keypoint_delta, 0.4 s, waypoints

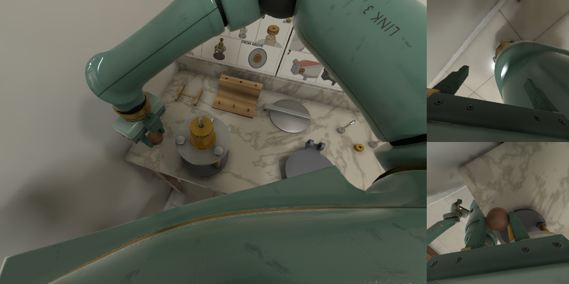R -167 405 216, 0 100 0, 50 0 87, 42. L -240 883 -73, 0 100 0, 97 0 26, 110. Base. Head -15 64. Camera 1351, 0 90 44, 100 0 0

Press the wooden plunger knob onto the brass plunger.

R508380498507500509497500492 L500500500 B500500500 E500500
